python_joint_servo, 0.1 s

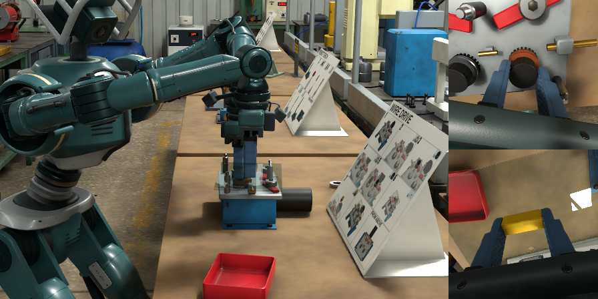R joints 105 29 -90 67 -80 102 -161, 558 -187 180, 0 0 -100, -36 93 0, 43. L joints 120 12 -115 89 -59 75 73, 453 13 113, 0 0 -100, 11 -99 0, 31. Torso joints 331. Base. Camera 1095 -1500 554, -40 89 -23, 91 41 1
right.servo_j([1.841, 0.499, -1.565, 1.178, -1.400, 1.787, -2.807])
right.gripper.move(0.043)
left.servo_j([2.092, 0.202, -2.008, 1.552, -1.035, 1.302, 1.274])
left.gripper.move(0.031)
torso.move(0.331)
base.move(0.000, 0.000, 0.000)

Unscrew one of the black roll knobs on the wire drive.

right.gripper.move(0.033)
left.servo_j([2.140, 0.178, -2.073, 1.551, -0.971, 1.257, 1.744])
left.gripper.move(0.000)
